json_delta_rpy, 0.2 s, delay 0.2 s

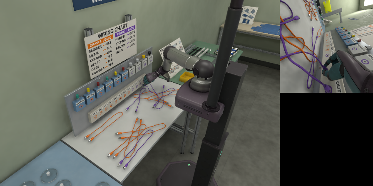R 612 -211 78, 59 26 -76, -1 95 31, 1, tips 15 36 124, 17 59 126, 7 45 63, -10 43 55, -22 42 51. Base. Camera -253 1022 1055, 49 -66 -58, -80 -59 0

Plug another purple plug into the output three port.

{"arm": {"grip": 0.00}}
